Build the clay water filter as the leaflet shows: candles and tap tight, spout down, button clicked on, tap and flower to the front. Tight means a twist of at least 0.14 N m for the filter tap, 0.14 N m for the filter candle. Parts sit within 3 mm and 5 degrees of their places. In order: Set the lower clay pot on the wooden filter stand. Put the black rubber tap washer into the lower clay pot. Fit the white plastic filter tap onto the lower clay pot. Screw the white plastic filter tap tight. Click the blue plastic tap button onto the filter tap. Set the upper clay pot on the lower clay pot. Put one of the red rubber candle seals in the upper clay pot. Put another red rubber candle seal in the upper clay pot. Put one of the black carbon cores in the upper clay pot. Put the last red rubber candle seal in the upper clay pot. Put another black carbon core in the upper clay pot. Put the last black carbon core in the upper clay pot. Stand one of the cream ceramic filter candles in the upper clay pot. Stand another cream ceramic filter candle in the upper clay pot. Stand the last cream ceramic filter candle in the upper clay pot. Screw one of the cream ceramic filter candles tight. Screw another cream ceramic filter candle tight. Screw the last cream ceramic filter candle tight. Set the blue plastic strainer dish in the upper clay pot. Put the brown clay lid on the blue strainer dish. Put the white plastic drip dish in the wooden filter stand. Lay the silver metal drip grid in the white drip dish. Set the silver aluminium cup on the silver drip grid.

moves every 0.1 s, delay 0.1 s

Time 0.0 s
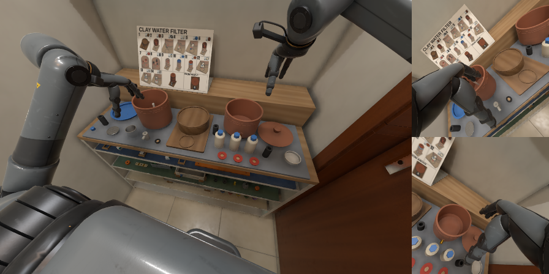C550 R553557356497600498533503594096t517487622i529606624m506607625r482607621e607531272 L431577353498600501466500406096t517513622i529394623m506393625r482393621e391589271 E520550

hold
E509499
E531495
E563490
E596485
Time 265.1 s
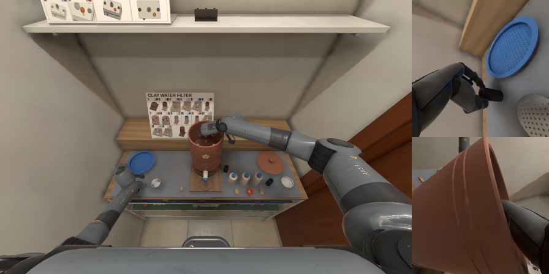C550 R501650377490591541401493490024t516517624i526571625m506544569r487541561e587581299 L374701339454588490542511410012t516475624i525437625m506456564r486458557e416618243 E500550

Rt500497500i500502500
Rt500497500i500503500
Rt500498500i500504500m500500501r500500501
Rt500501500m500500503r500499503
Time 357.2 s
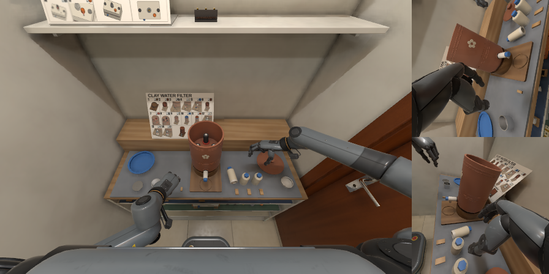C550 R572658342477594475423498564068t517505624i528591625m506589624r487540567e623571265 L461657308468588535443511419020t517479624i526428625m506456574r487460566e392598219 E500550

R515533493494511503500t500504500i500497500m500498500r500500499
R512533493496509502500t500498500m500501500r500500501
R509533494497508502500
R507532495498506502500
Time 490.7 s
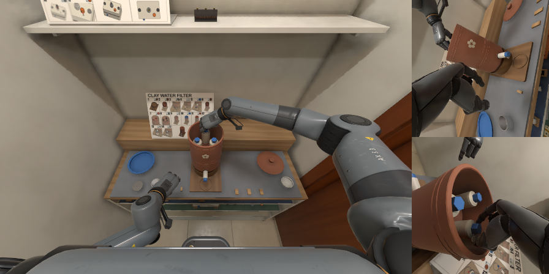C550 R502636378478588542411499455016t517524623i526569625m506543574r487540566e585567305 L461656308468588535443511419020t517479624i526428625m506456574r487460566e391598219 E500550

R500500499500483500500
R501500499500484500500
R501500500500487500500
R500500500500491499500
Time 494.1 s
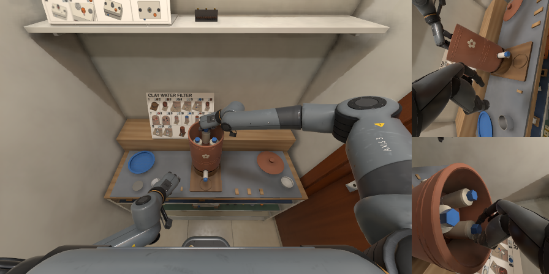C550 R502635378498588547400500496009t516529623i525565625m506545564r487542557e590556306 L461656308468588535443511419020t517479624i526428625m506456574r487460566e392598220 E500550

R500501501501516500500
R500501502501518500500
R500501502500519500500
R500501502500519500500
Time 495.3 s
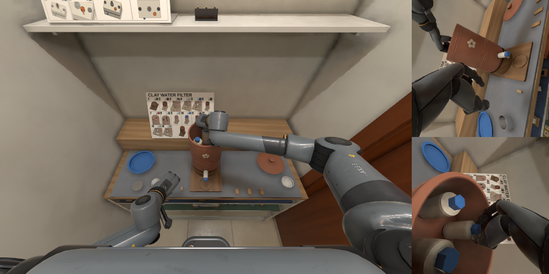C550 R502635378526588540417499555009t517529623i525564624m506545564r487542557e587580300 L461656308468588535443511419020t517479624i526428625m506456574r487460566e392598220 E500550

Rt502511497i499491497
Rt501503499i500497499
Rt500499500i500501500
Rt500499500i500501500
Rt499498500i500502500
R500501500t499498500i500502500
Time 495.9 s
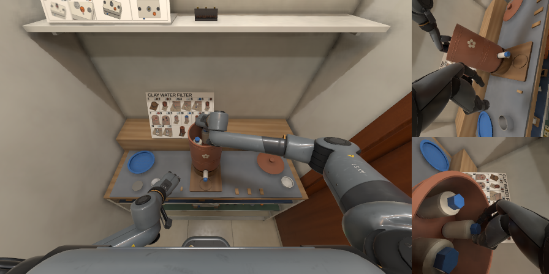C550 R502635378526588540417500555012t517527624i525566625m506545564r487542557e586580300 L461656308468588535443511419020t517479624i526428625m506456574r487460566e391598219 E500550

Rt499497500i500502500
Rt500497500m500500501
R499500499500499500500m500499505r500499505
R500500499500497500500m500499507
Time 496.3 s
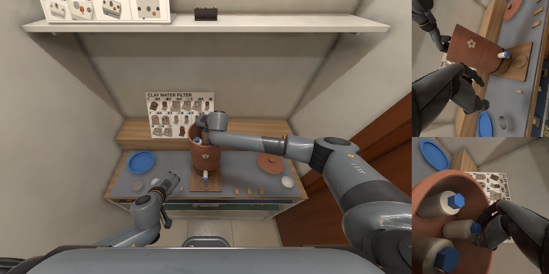C550 R502635378526588540416500555016t516524623i525568625m506544565r487542558e586580300 L461656308468588535443511419020t517479624i526428625m506456574r487460566e391598219 E500550

R501499500500494500500i500501500m500499507r500499505
R501499500500491500500m500500506r500499505
R500499499500487500500r500499505
R500500499500484500500
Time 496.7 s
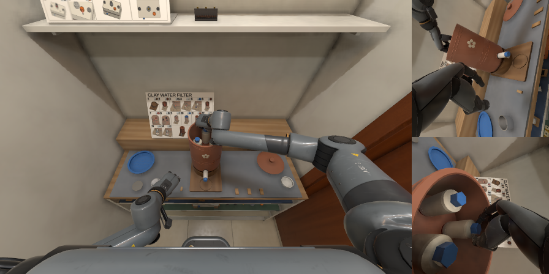C550 R502635378520588544410500543016t516524623i526569625m506543574r487540565e589577300 L461656308468588535443511419020t517479624i526428625m506456574r487460566e391598219 E500550

R501500499500483500500
R501500499500483500500m500500501e506476505
R501500499499483501500e503471507
R501500500499483501500e500469509
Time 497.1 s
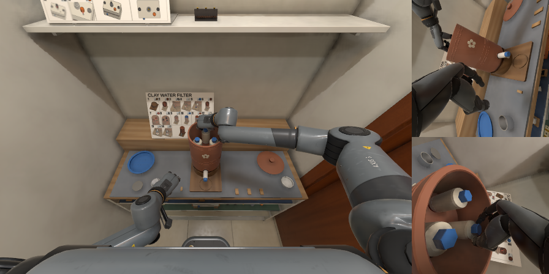C550 R502636377508588547402500518016t516524623i526569625m506543575r487540567e591568302 L461657308468588535443511419020t517479624i526428625m506456574r487460566e392598219 E500550

R500500499499483500500e495465511
R501500500500485500500e491463511
R502499501500487500500e488466510
R502500501499489499500e489477507
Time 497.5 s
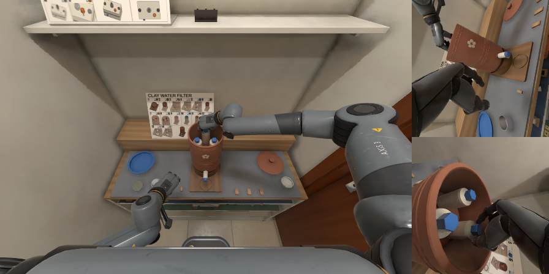C550 R502636378497588548400499494016t516524623i526569625m506543575r487540567e588554306 L461657308468588535443511419020t517479624i526428625m506456574r487460566e392598219 E500550

R501500500500487499500e496499502
R500500498500484500500e503520497
R500500498499482500500e502527496
R501500499499482500500e496525498
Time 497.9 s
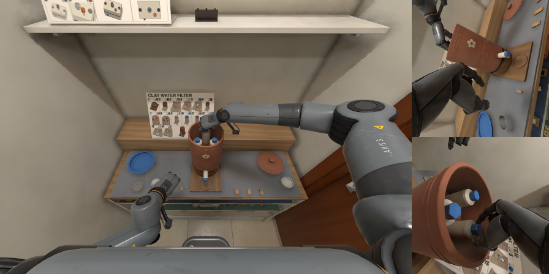C550 R502635378486587546404500472016t516524623i526570625m506543575r487540567e588558306 L461656308468588535443511419020t517479624i526428625m506456574r487460566e392598219 E500550

R501500500499482500500e492520500
R501500500500482500500e489515502
R500500500500482500500e485511504
R500499501500483500500
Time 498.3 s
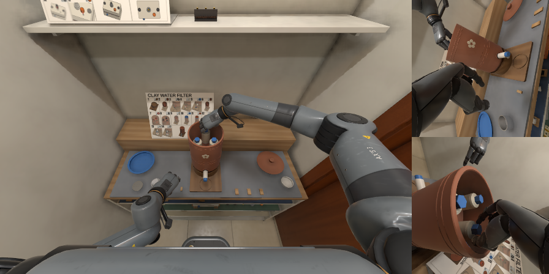C550 R502635378474587541415499447016t516524623i526569625m506543575r487540567e583566307 L461657308468588535443511419020t517479624i526428625m506456574r487460566e392598219 E500550

R501501500500485500500
R501501500500487499500
R501500500500490499500
R500499500499493500500
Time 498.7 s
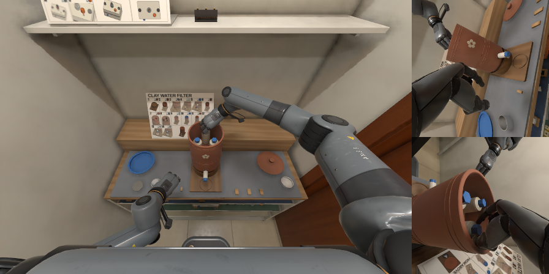C550 R502635378466588535428500431016t516524623i526569625m506543575r487540567e576568308 L461657308468588535443511419020t517479624i526428625m506456574r487460566e392598219 E500550

hold
R500500500500499500500
hold
Rt501505500i500496500
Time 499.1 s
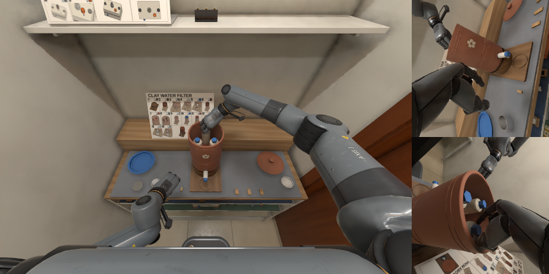C550 R502636378465588533430499428016t516524623i526569625m506543575r487540567e575568309 L461657308468588535443511419020t517479624i526428625m506456574r487460566e392598219 E500550

hold
Rt500505500i499496500
Rt500501500i500499500
Rt501509498i499491498m500500498r500500499
Rt502518495i499483494m500500497r500500497
Rt502523492i498478491
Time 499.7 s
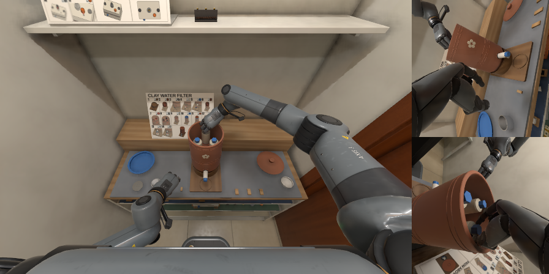C550 R502636378465588533430499428011t517527624i525566625m506544573r487540566e574568309 L461657308468588535443511419020t517479624i526428625m506456574r487460566e392598219 E500550

Ri498479492m500500497r500500497
Rt503523492i498479492m500500497r500500497
Rm500500497r500500497
R499499500500501500500m500500497r500500497
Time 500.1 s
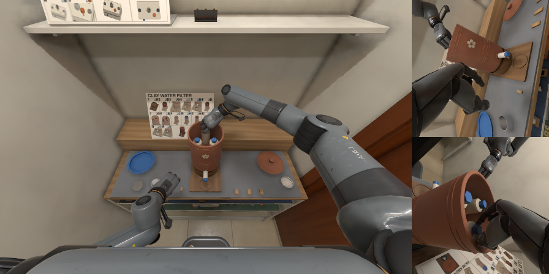C550 R502636378465588533430499428010t516528623i525565624m506544570r487540562e574568309 L461657308468588535443511419020t517479624i526428625m506456574r487460566e392598219 E500550

R499499500500504500500m500500497r500500497
R499499500501508500500
R499499500501511500500m500500497r500501498
R499499501500513499500
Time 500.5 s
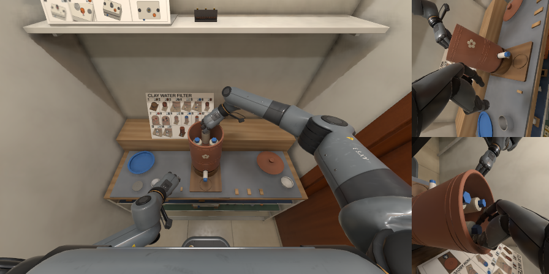C550 R502636378469588536423499436010t515528623i525565624m506544566r487540559e579568307 L461657308468588535443511419020t517479624i526428625m506456574r487460566e391598219 E500550

R499499501500516499500t504520494i499482494m500500497r500501498e516490496
R499499501501518500500t504522493i498480492m500501498r500501499e518488496
R499499501501518500500t504523493i498478492r500501499e515487497
R499500501500517500500r500502499e511485498
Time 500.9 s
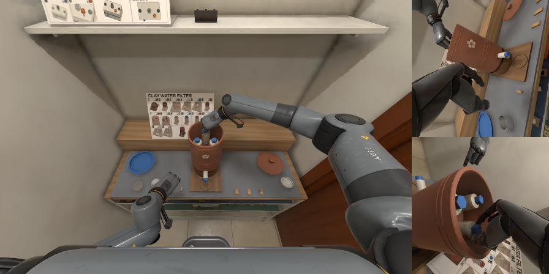C550 R502636378480588543409499458010t516528623i525565624m506544563r487542557e586564306 L461657308468588535443511419020t517479624i526428625m506456574r487460566e392598220 E500550

R499500502501517500500
R499500502501518500500
R499500503501518499500
R500500503500516499500e494475505
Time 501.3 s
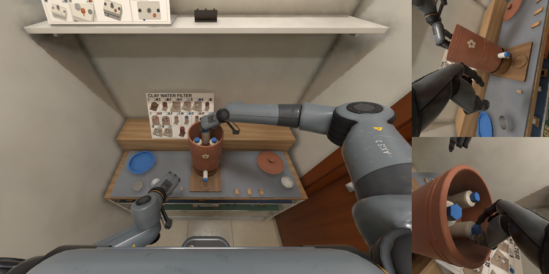C550 R501636378492588547401500484010t516528623i525565624m506545563r486543556e587553308 L461657308468588535443511419020t517479624i526428625m506456574r487460566e391598220 E500550

R500500502500512500500e504502498
R500500502500510500500e511521493
R500500502501511500500e510527492
R501500502501514500500t504522493i498482493
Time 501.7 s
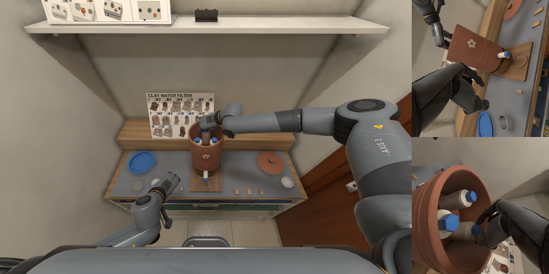C550 R501636377500588547400500501010t516528623i525564624m506545563r486543556e590558305 L461657308468588535443511419020t517479624i526428625m506456574r487460566e391598219 E500550

R500500503501517500500t504523492i498479492
R500500503501518500500
R501500503501518499500
R501500504500518499500
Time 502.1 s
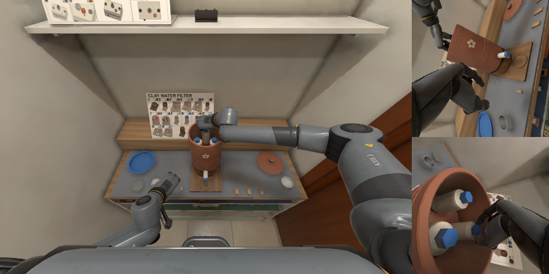C550 R502636377512588546404499527010t516528623i525565624m506545563r486543556e591572301 L461657308468588535443511419020t517479624i526428625m506456574r487460566e392598220 E500550

R501500504500518500500
R501500503501517500500
R502500503501514499500
R502500503500510499500
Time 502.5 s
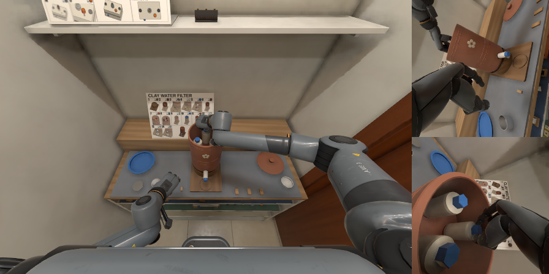C550 R501636377522588542413499549010t516528623i525564624m506545563r486543556e588579300 L461657308468588535443511419020t517479624i526428625m506456574r487460566e392598220 E500550

R502500503500507499500
hold
hold
Rt503517495i499485495
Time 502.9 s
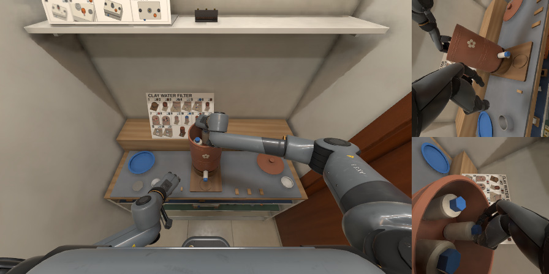C550 R501636377525588540416499554010t516528623i525564624m506545563r486543556e587581300 L461657308468588535443511419020t517479624i526428625m506456574r487460566e392598220 E500550

R503500503500501499500t501505499i500495499
Rt500499500i500501500
Rt500499500i500501500
Rt499499500i500502500
Rt499498500i500502500
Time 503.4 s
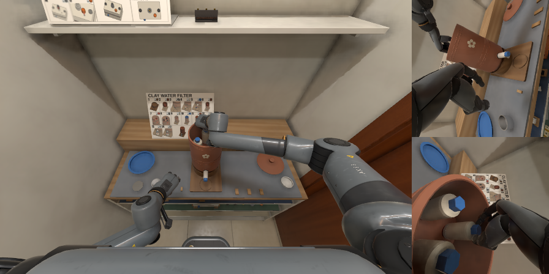C550 R501635378525588540417499555013t516526624i525567625m506545563r486543556e586580300 L461657308468588535443511419020t517479624i526428625m506456574r487460566e392598220 E500550

hold
hold
R500499499
R500497499
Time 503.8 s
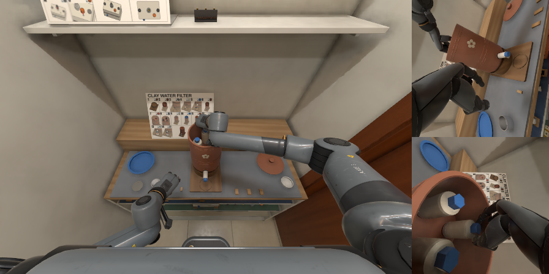C550 R502636378526588540417499555016t516524624i525569625m506545563r486543556e586580300 L461657308468588535443511419020t517479624i526428625m506456574r487460566e392598219 E500550

R500495499500499500500
R500492500500497499500
R500490500500495498500t501505500i499497500m500499512r501497511
R501491499499493498500t501506500i499495500
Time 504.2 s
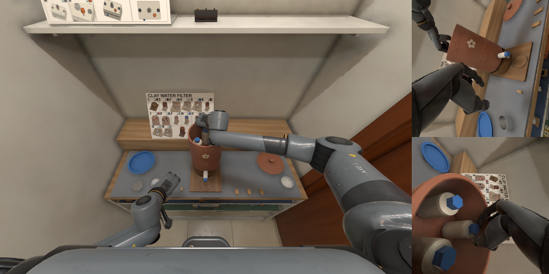C550 R502633378525588541415500553016t516524624i525569625m506544564r486543556e587578300 L461657308468588535443511419020t517479624i526428625m506456574r487460566e392598219 E500550

R501493498499490498500t501506500
R501495497499489497500t501505500i500495500
R502498496499490497500t500504500i499495500e506484503
R503499497499492498500t500504500i499495500e505487502
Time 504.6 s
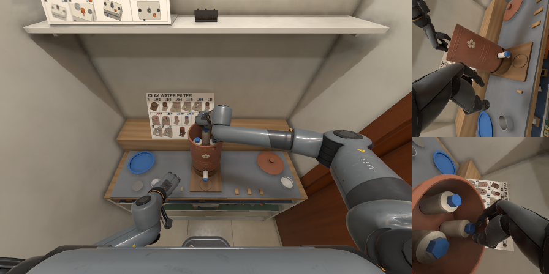C550 R502630377523587543408504539006t517531624i525563625m506544575r487540567e590572302 L461657308468588535443511419020t517479624i526428625m506456574r487460566e392598219 E500550

R501500498499495499500t500504500i499494500
R500501498t500504500i499494500
R500501499500499500500t500505500i499494500
R500501500t500505500i499494500
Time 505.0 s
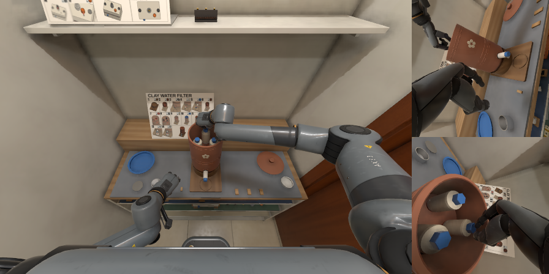C550 R503630376521587544406506533000t517536624i524556625m506544575r487540567e591570302 L461657308468588535443511419020t517479624i526428625m506456574r487460566e392598219 E500550

Rt500505500
Rt500502500i500497499
Rt500505498i499493497m500500499r500500499
Rt501511496i499488495m500500497r500500497
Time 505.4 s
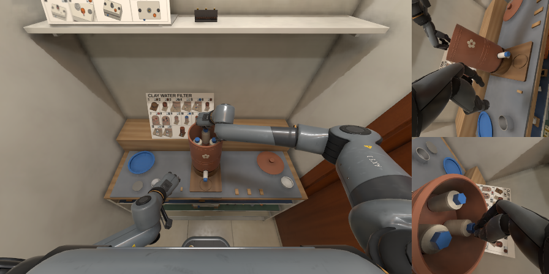C550 R503631376521587544406506533000t517539624i524552625m506544575r487540567e591570302 L461657308468588535443511419020t517479624i526428625m506456574r487460566e392598219 E500550

Rt502516494i499483493
Rm500500497r500500497
R500499499m500500497r500500497
Ri499487494m500500497r500500497
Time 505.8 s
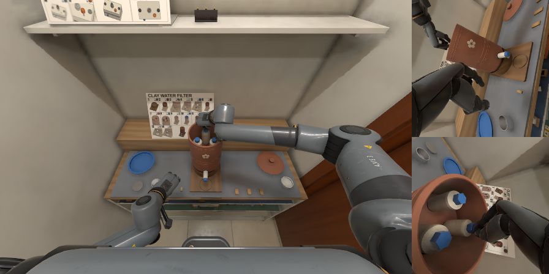C550 R503631376521587544406506533000t515542623i524548624m506544572r487540564e591570302 L461657308468588535443511419020t517479624i526428625m506456574r487460566e392598219 E500550

R500500500t503510497i499491496m500500497r500500497
Rt503511497i499490496m500500497r500500497
Rt504515494i499486493m500500497
Rt504513495i499487494m500500497r500501498
R500501500t503508498i499493497m500501498
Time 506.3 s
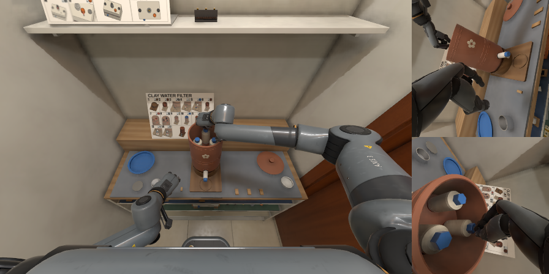C550 R503631376521587544406506533000t514542623i524548624m506544567r487541559e591570302 L461657308468588535443511419020t517479624i526428625m506456574r487460566e392598219 E500550

R500502500t504515495i499486494r500501499
R500503499m500501499r500501499
Rt504511496i499489495m500500499r500501499
R500501500t503499501i500502501m500499502r500500502
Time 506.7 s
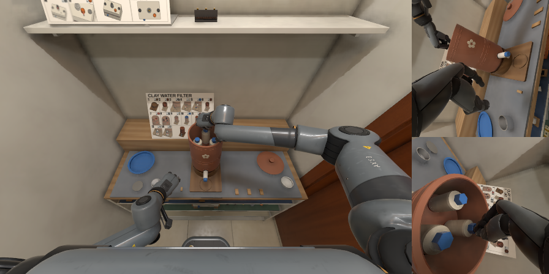C550 R503632376521587544406506533000t513543623i524548624m506545565r487542558e591571301 L461657308468588535443511419020t517479624i526428625m506456574r487460566e392598219 E500550

Rm500499505r500499505
Rt503501500m500499507r500498506
Rm500500506r500499505
Rm500500504r500499504
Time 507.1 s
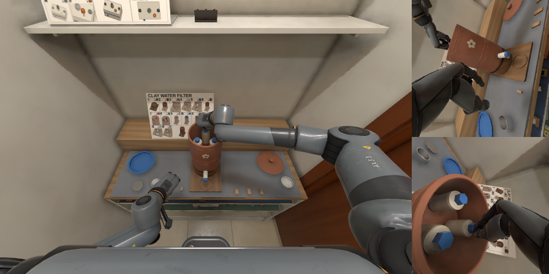C550 R503631376521587544406506533000t515540624i524549624m506543572r487540564e591571302 L461657308468588535443511419020t517479624i526428625m506456574r487460566e392598220 E500550

Rt503505499i500499500
Rt503506498i500498499r500500501
hold
Rt503512496i499491496m500500499r500501498
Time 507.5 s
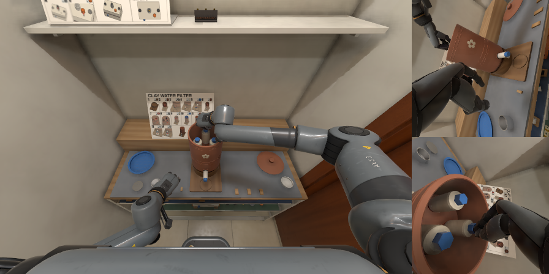C550 R503631376521587544406506533000t515541623i524549624m506543573r487540566e591571302 L461657308468588535443511419020t517479624i526428625m506456574r487460566e392598220 E500550

Rt504518494i499485493m500500497r500500497
Rt504517494r500500497
R499502501t504515495i499486494m500500497r500500497
R498502501t504511496i499489495m500500497r500500497
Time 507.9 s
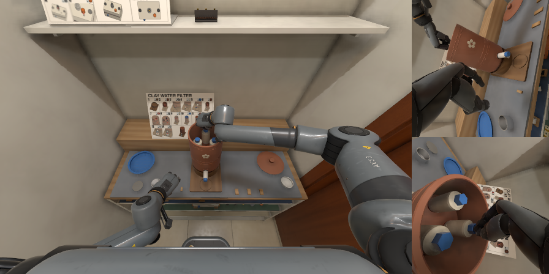C550 R502632376521587544406506533000t513544623i524548624m506544570r487540562e590571302 L461657308468588535443511419020t517479624i526428625m506456574r487460566e392598219 E500550

R499503501t505510497i500491497m500500497r500500497
R499503501t505508498i500494498m500500497r500501498
R499503500t505509497i500493497m500501498
R498503501t504503499i500501500m500501500r500501500
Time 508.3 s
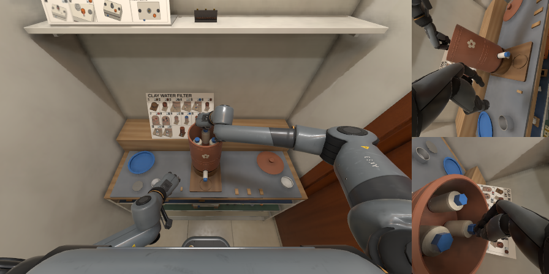C550 R502632376521587545406506533000t513542624i523547624m506544567r487541559e590571302 L461657308468588535443511419020t517479624i526428625m506456574r487460566e391598220 E500550

R497503501t503501500i500504501m500500504r500500503
R496502501t504502500m500499506r500499505
R496502501m500499505r500499505
R496503502m500500504r500499504
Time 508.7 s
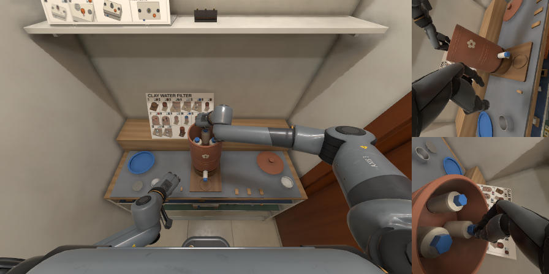C550 R501632376521587545406506533000t514538625i523546623m506543572r487541564e589572303 L461657308468588535443511419020t517479624i526428625m506456574r487460566e391598220 E500550

hold
R497502502
Rm500500501r500500501
hold
